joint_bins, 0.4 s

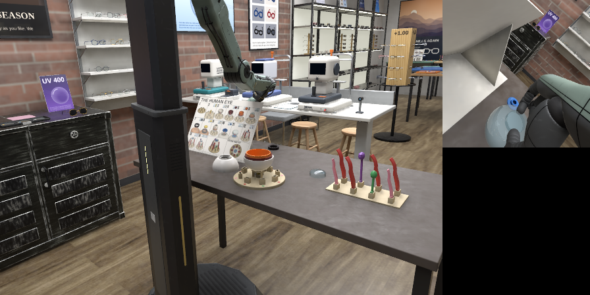R joints -27 30 51 39 -83 -96, 510 368 905, 0 3 -100, -46 89 2, 18, tips 22 30 129, 23 81 130, 8 52 80, -14 49 72. Torso joints 835. Base. Camera -512 -1084 1314, 49 82 -29, 85 -52 -4

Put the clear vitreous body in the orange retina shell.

128 127 131 128 127 129 7 129 129 127 128 128 128 128 128 127 128 129 126 128 128 128 128
